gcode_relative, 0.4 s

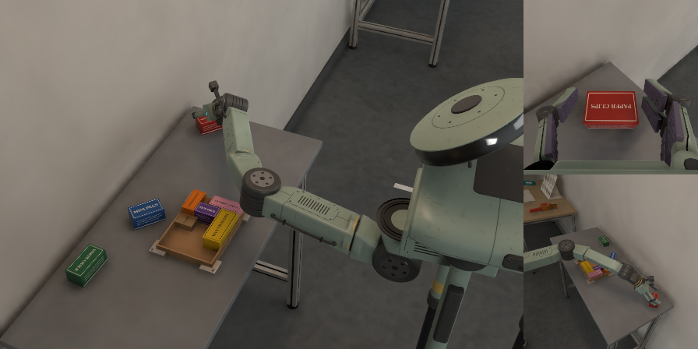R 904 -501 66, 56 -57 -60, -71 -70 -1, 89. Camera 203 1093 1404, 23 -70 -68, -95 -31 0

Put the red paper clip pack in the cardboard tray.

G91 G1 X-0.1 Y0.8 Z-14.5
